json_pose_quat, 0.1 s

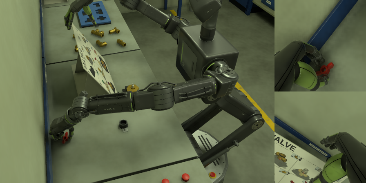R 560 -186 333, 0 0 -100, 100 0 0, 96, tips 15 -12 123, 21 106 124, 4 106 125, -13 107 122, -28 104 102. L 723 170 22, 0 0 -100, -93 37 0, 29, tips 15 -25 124, 23 -69 125, 6 -69 125, -10 -40 66, -22 -39 60. Base. Camera 630 980 928, -20 -73 -66, -96 28 -1
{"right": {"position": [0.560, -0.186, 0.333], "rotation": [0.001, -0.707, -0.707, 0.000], "gripper": 0.096, "thumb": [0.015, -0.012, 0.123], "index": [0.021, 0.106, 0.124], "middle": [0.004, 0.106, 0.125], "ring": [-0.013, 0.107, 0.122], "little": [-0.028, 0.104, 0.102]}, "left": {"position": [0.723, 0.170, 0.022], "rotation": [0.001, 0.562, -0.827, -0.002], "gripper": 0.029, "thumb": [0.015, -0.025, 0.124], "index": [0.023, -0.069, 0.125], "middle": [0.006, -0.069, 0.125], "ring": [-0.010, -0.040, 0.066], "little": [-0.022, -0.039, 0.060]}, "base": [0.000, 0.000, 0.000]}

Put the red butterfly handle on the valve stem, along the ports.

{"right": {"rotation": [0.000, -0.707, -0.707, 0.000]}, "left": {"position": [0.723, 0.170, 0.014], "rotation": [0.001, 0.564, -0.826, -0.003], "gripper": 0.021, "thumb": [0.015, -0.030, 0.123], "index": [0.023, -0.068, 0.125], "middle": [0.006, -0.068, 0.124], "ring": [-0.010, -0.040, 0.064], "little": [-0.021, -0.039, 0.059]}}
